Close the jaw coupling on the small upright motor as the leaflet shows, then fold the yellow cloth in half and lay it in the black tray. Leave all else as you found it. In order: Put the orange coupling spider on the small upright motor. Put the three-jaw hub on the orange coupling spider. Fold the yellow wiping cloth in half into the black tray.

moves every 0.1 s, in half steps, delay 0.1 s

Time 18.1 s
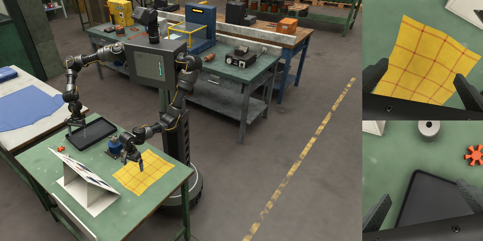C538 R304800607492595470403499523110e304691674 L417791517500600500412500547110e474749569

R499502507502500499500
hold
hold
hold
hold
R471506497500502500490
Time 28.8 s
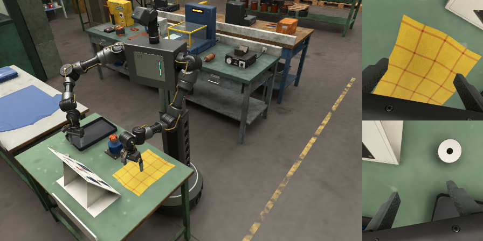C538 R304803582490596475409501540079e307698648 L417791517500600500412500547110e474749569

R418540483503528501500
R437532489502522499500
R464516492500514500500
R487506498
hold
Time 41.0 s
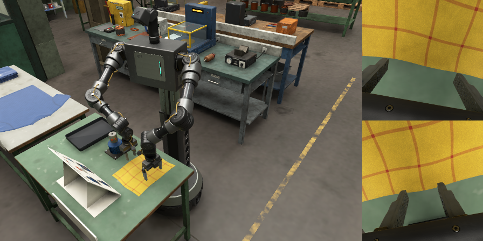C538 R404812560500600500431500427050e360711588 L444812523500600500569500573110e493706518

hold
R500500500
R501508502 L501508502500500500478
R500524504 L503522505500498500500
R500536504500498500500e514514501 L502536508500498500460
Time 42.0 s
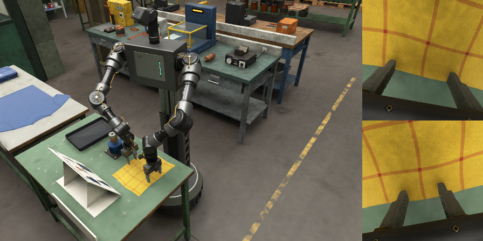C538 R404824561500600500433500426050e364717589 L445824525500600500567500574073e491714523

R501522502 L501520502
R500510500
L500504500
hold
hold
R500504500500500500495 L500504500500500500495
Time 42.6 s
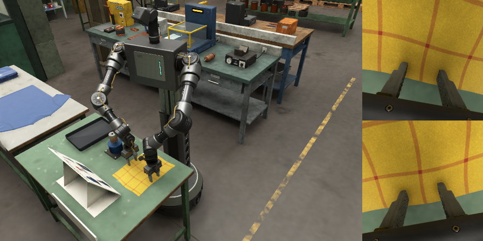C538 R404826561500600500433500426050e365719590 L445826525500600500567500574050e490715524

hold
R500504500500500500495
L500504500500500500495
R497504499500500500495 L499504498500500500495
L499504498498500501495
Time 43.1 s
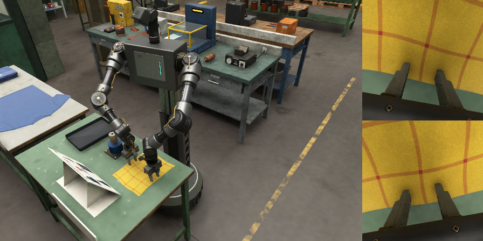C538 R405826561500600500433500426037e366719590 L445826525500600500567500574041e490715524

R497504499500500500495 L499504498498500501495
L499504498500500500495
R498504501500500500495 L499504498500500500495
L499504498500500500495
R497504499500500500495 L499504498500500500495
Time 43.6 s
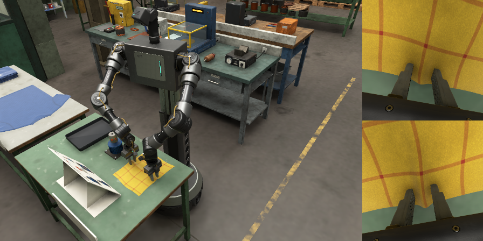C538 R405826561500600500433500426028e365719590 L445826525500600500567500574030e490715524

L499504498500500500495
R497504499500500500495 L499504498498500501495
L499504498498500501495
R498504501500500500495 L500504500501500502495
L499504498501500502495
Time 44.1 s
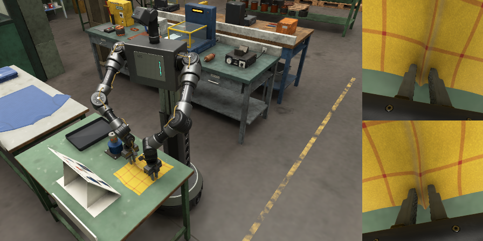C538 R405826561500600500433500426015e365719590 L445826525500600499567500574019e490715524

R497504499501500502496 L499504498500500500495
L499504498500500500495
R497504499500500500497 L499504498500500500496
L499504498500500500497
R497504499500500500497 L499504498500500500497
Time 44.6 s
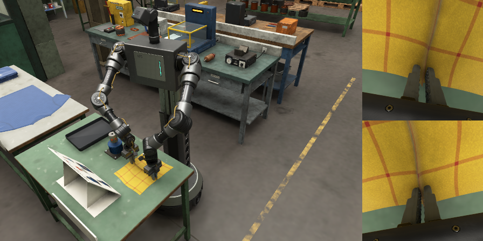C538 R405826561500600500433500426007e365719590 L445826525500600500567500574009e490715524

hold
L500504500500500500497
hold
hold
hold
hold
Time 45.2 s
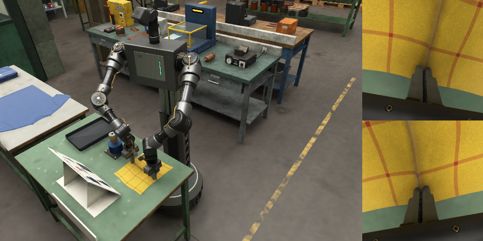C538 R405826561500600500433500426003e366719590 L444826525500600500567500574003e490715524

L502504499500500500505
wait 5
R497488499 L500488500
R497472499 L500470500
R499448498 L500448500
R500430500 L500432500e513454474
R502418499 L500420500e512446473
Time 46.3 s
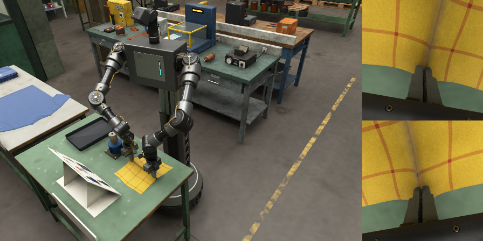C538 R404817561500600500433500426003e361714588 L444817525500600500567500574003e493710520

R502414499 L500414500e513444474
R499408498 L500406500e516442475
R497398495502500499500 L496398497e512436475
R492394489e475424479 L492396489e506432478
R483398477e480404477 L483398477e497430481
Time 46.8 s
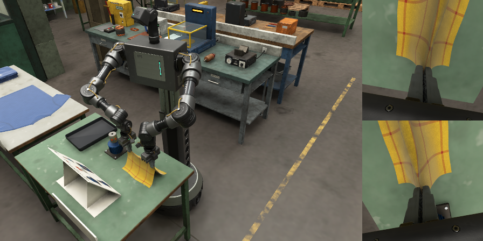C538 R404793560500600500433500426003e355699585 L444793524500600499567501574003e496694514

R472404461496500500500e481402481 L472402461498500501500
R461412441491500500500 L460412444494500506500
R451422427491500500500 L450422425492500507500
R444436419491500500500 L445436420492500507500
R450452429491500500500 L451450427491500505500
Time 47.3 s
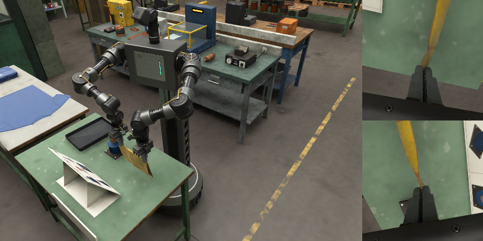C538 R394772546500600494433495426003e349680583 L434772510496600496567506574003e492680511

R462462443491500500500 L460462444491500505500
R478478469 L478478469
hold
hold
hold
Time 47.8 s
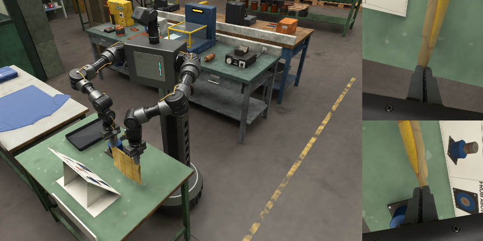C538 R388767538500600490433493426003e348676583 L428767502494599492567510574003e489677512

hold
hold
hold
B500500501
B500500511
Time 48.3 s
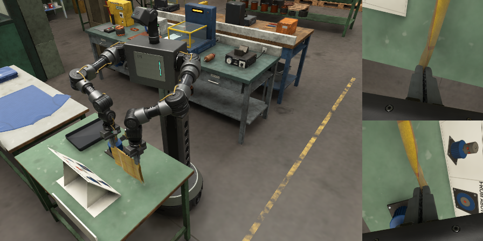C538 R388767538500600490433492426003e348676583 L428767502494599492567510574003e489677512

B500500528
R504500498 L504500498 B500500547
L508500498 B500500557
R510500497 L510500497 B500500559
B500500552
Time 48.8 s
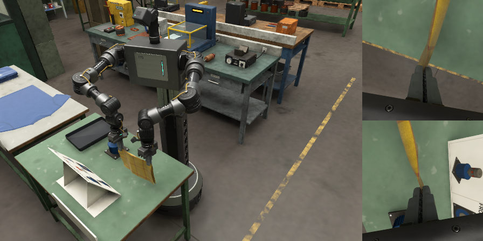C538 R407767528501600490445493417003e360676566 L452767499495599491555510583003e510677518

R499498503 B500500537
B501500517
R490500503 L490498503 B507500504
R489502501 L491500500 B517500498
B522500499
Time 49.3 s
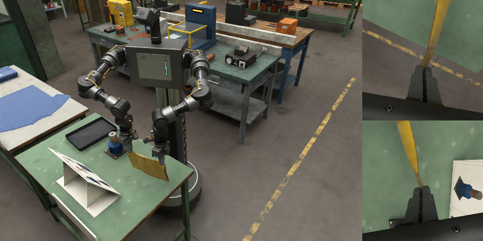C538 R414767523502599490451492413003e364676557 L461766497496599490549511587003e518677518

R500504491 B515500500
B505500498
B501500492
B500500484
B499500476
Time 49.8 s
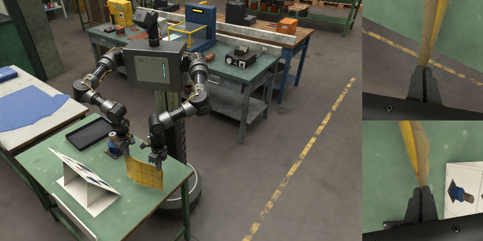C538 R411767519501600491449493414003e361676555 L458768491495599491551510586003e514677513

L493498504 B499500468
R494506494 B500500461
R495506491 L495506491 B501500454
B500500448
R500496504500502500500 B500500441
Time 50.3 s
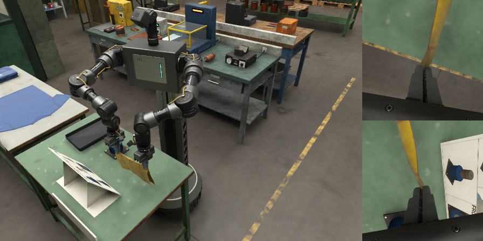C538 R393768526500600491437493422003e350676570 L435768493494600492562510577003e495677507

B500500435
L497496506 B500500431
R496502502 B500500427
B500500421
B500500417
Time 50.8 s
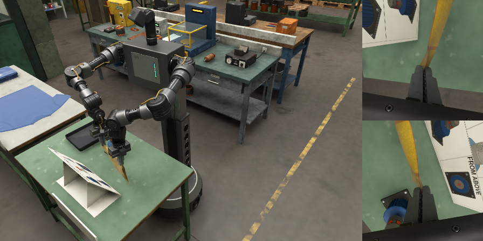C538 R366767548498600491419493441003e335676600 L398768505492599493580510559003e459677503

B500500415
B500500413
B500500412
B500500410
B500500412
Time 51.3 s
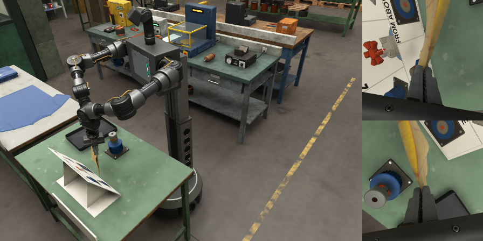C538 R341767582495600492405493469003e327676641 L358767531491599496594510532003e416677509

B500500412
B500500413
R501498502 L501498502 B500500415
B500500418
B500500421
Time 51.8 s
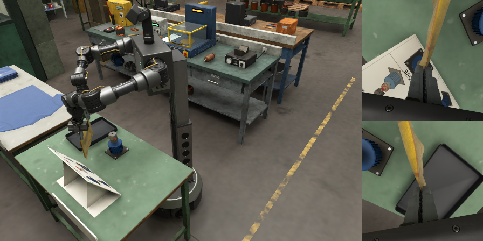C538 R328767620493600494400493499003e333676680 L329767566490600499599510502003e377677529

B500500424
B500500431
B500500434
B500500441
B500500446
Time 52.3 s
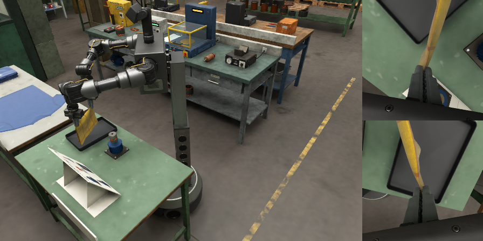C538 R326767653491600496403493524003e346676710 L314767601490599501597510477003e352677553

R501500497 L501500497 B500500454
B500500460
L502500495 B500500467
B500500475
B500500483
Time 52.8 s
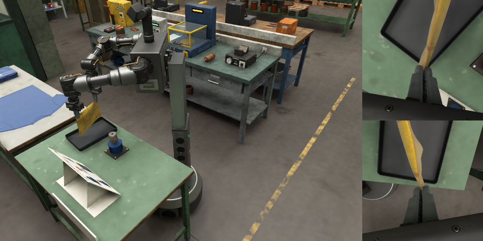C538 R329767671491600497407493536003e356676725 L310767620490599503593510465003e341677567

R501498497 L501500497 B500500491
hold
hold
R499500498
hold
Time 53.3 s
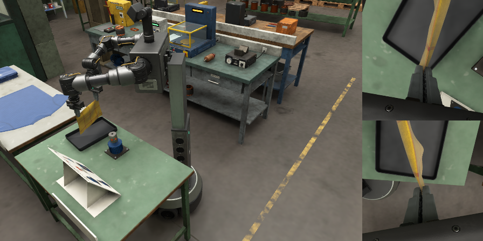C538 R329767672491600497408493538003e357676726 L309768622490599503592510463003e339677569

hold
hold
hold
hold
hold
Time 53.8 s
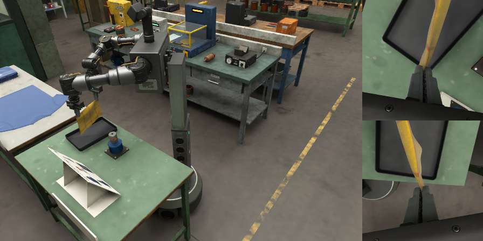C538 R329767672491600497408493538003e357676726 L309767622490599503592510463003e339677569

hold
hold
hold
hold
R500500500500502500500 L496500502501502502500
R494504501501512497500 L474506512499512507500
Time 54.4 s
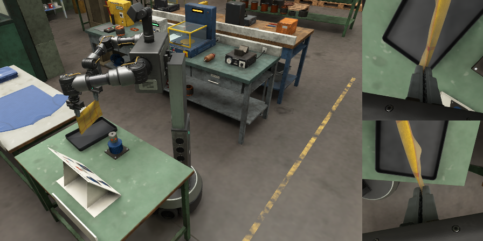C538 R329767672491600497408493538003e357676726 L309767622490599503592510463003e339677569

R487510505500522496500 L450510525499522514500
R481516506501530493500 L431514537499530519500
R480520509501532493500 L424516541500532521500
R481520506501532493500 L424518541499532523500
R485520506501532493500 L427518537499532523500
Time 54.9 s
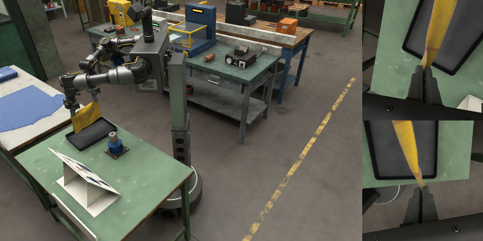C538 R325771674496600499419497559003e357680722 L293771631477597507579522443003e339679579

R486522503501530493500 L440524532501530522500
R486530503502526495500 L449532528502528520500
R487546505501516497500 L463546520501516515500
R488560507 L474558514502506512500
R489568506 L486568508503502510500
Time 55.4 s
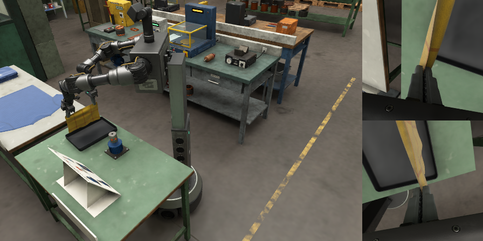C538 R321781675500600500431500572003e357687717 L282781637465593513563533430003e340687586

R498568501 L496568502502500508500
R512558489 L511558487500500500500
R526548477 L525548475496500493500
R535540467 L532538467495500487500e503510496
R538538466 L537538464494500485500
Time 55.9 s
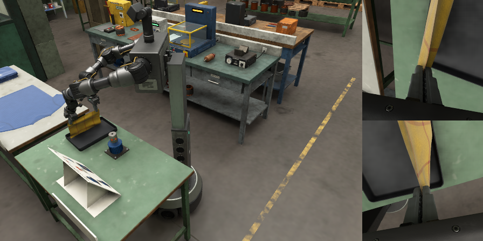C538 R324795671500600500431500572003e360697712 L285795634467594512564531430003e342696586

R537534464 L535534463493500483500
R536534467e507520476 L537536464493500483500
R536536467 L534534466491498484500
R536536467 L535536465492498486500
R533536468499500503500 L532536467495500487500
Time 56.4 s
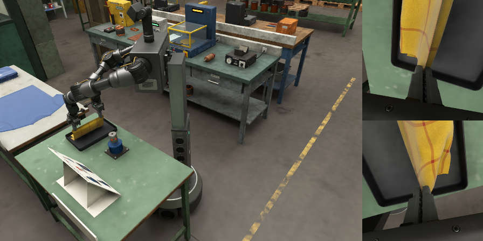C538 R333804662500600500431500572003e362703706 L294803625480598506568518429003e343699586

R529536470497500506500 L530538468496500489500
R527536474493500508500 L526536472497500490500
R528538476493500508500 L525538475496500493500
R524538478492500511500 L523536476497500495500
R526538477492500511500 L523538476496500493500
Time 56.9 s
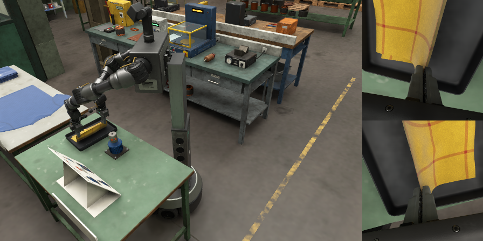C538 R339813655493600495431498572003e365711706 L300813618488599503569511428003e346705584

R526538477494500510500 L525538475498500492500
R526538477494500510500 L526538477498500492500
R524538478494500510500 L523536476496500493500
R520532482494500510500 L520532478497500495500
R515522490 L513520486498500496500
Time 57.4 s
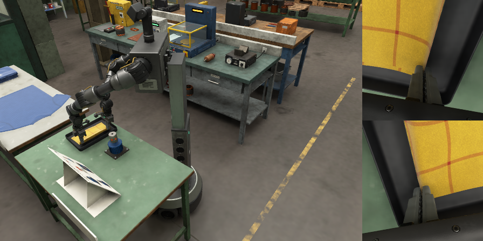C538 R345822649484598491431496572003e370719706 L306822612494600501569505428003e348711585

L505508493
hold
hold
hold
R501498502500500500527 L498498501500500500527
hold
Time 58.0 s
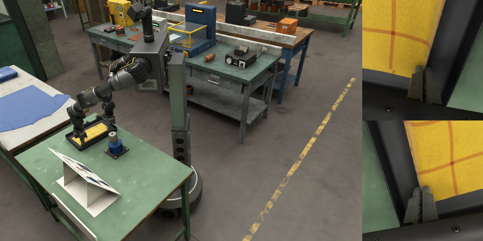C538 R346823649483598490431495572003e370720706 L307823611495600501569504428003e349712585

hold
L500500500
hold
hold
hold
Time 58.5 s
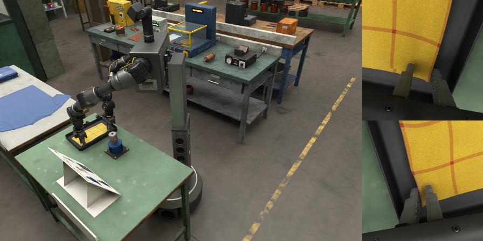C538 R346823649483598490431495572026e370720706 L307823611495600501569504428030e349712586

hold
R500488500e492488502 L500488500
R500468500e484478509 L500468500
R500450500e479468516 L502448499
R503442501 L504440500
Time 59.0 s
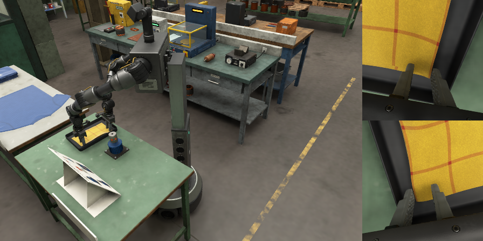C538 R346818649483598490431495572030e368716708 L307818611495600501569504428030e347708581

R509434504497500504512 L510434497500500504512
R514422508492500511500 L516424496502500512500e485438426
R518414513489500517524 L523414497505500518524
R524410514488500520500e486460558 L528410496507500521500
R524418514489500517530 L528418496506500519506
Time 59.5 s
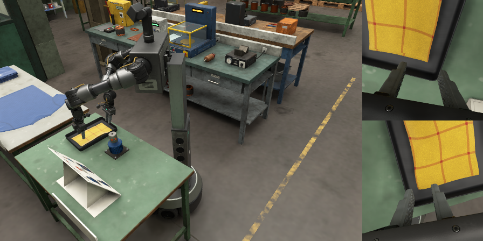C538 R349798651473595484432493573030e364707719 L311799610484599504568514428054e343693563

R520434512492500514500 L522434495504500516500
R513458507493500508500 L514460497501500511500
R504480503497500504500 L504482500
hold
hold
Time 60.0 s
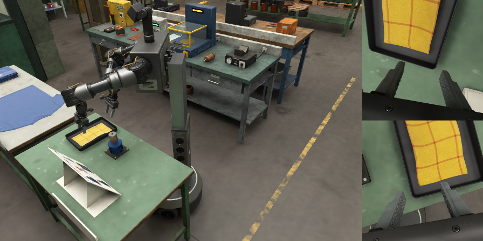C538 R352789653466592480432491573060e363703725 L314789610475597505567521429059e344688556

hold
hold
L503500501
hold
hold
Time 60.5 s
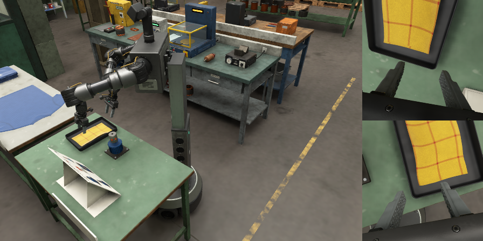C538 R352789653467592480432491573060e363703724 L314789610476597505567521429059e344688556

hold
hold
hold
hold
hold
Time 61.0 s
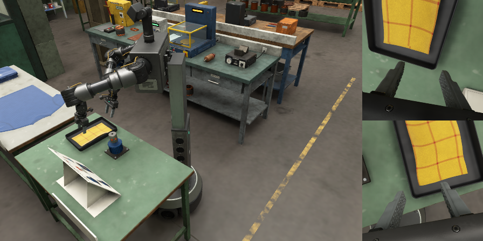C538 R352789652467592480432491573060e363703724 L314789610476597505567521429059e344688556

hold
hold
hold
hold
hold
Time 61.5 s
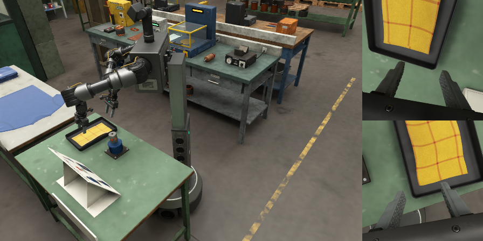C538 R352789653467592480432491573060e363703724 L314789610476597505567521429059e344688556

done
